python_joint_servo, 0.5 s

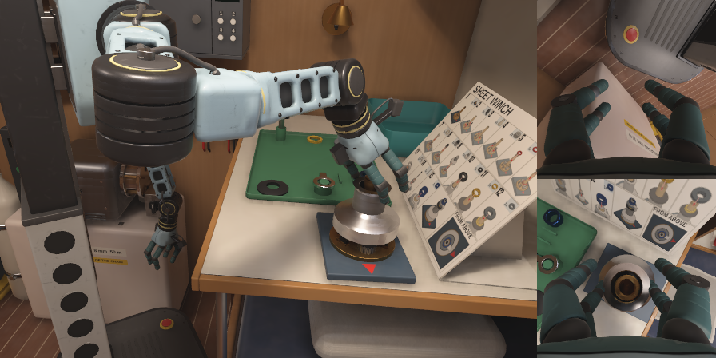R joints 92 110 -98 131 -110 57 -60, 419 -432 1029, 55 -4 -84, -6 -100 0, 75, tips 19 -46 131, 19 45 131, -19 35 135, -19 -35 135. L joints 16 4 -111 16 -97 25 -127, 159 201 464, -20 2 -98, -90 -40 17, 46, tips 19 31 131, 19 -31 131, -19 -31 131, -19 31 131. Torso joints 754. Base. Camera -74 -879 1358, 45 76 -47, 87 -48 5
right.servo_j([1.612, 1.918, -1.702, 2.279, -1.919, 0.991, -1.056])
right.gripper.move(0.075)
right.move_thumb(0.019, -0.046, 0.131)
right.move_index(0.019, 0.045, 0.131)
right.move_middle(-0.019, 0.035, 0.135)
right.move_ring(-0.019, -0.035, 0.135)
left.servo_j([0.284, 0.073, -1.937, 0.283, -1.684, 0.434, -2.214])
left.gripper.move(0.046)
left.move_thumb(0.019, 0.031, 0.131)
left.move_index(0.019, -0.031, 0.131)
left.move_middle(-0.019, -0.031, 0.131)
left.move_ring(-0.019, 0.031, 0.131)
torso.move(0.754)
base.move(0.000, 0.000, 0.000)

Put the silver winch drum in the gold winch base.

right.servo_j([1.567, 1.901, -1.756, 2.261, -1.985, 0.913, -1.023])
right.move_thumb(0.019, -0.045, 0.131)
right.move_middle(-0.019, 0.019, 0.133)
right.move_ring(-0.019, -0.019, 0.133)
left.servo_j([0.284, 0.072, -1.938, 0.283, -1.685, 0.436, -2.213])
left.gripper.move(0.047)
left.move_index(0.019, -0.031, 0.132)
left.move_middle(-0.019, -0.031, 0.132)
left.move_ring(-0.019, 0.032, 0.132)
